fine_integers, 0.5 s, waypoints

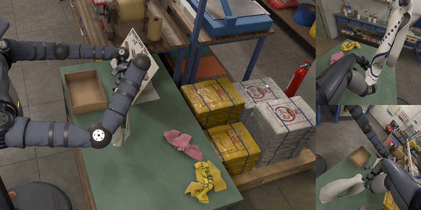R 556 -59 1313, 0 0 -100, -20 98 0, 0, tips 13 38 125, 18 49 125, 6 44 123, -10 43 56, -22 42 51. L 584 62 1123, -58 -41 -70, -57 82 0, 50, tips 15 -14 124, 24 -79 125, 6 -79 125, -10 -40 67, -21 -39 60. Base. Camera 224 -1038 2270, 33 62 -72, 93 -36 11
55610,-5851,131280,-3093,31237,-12,0,1252,3762,12488,1752,4915,12497,579,4388,12265,-1003,4311,5580,-2169,4163,5103,58372,6214,112275,7127,-22593,2997,5028,1505,-1409,12402,2351,-7947,12517,645,-7926,12529,-974,-4003,6655,-2126,-3949,5975,0,0,0

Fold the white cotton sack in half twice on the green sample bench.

55606,-5851,131288,-3099,31237,-16,24,1783,6312,11465,1970,3580,11973,510,3918,11952,-1017,4341,5558,-2105,4091,5127,58369,6224,112279,7127,-22595,2998,4978,1518,-1405,12399,2327,-7899,12585,641,-7906,12552,-975,-4003,6661,-2106,-3952,5985,1,0,-4
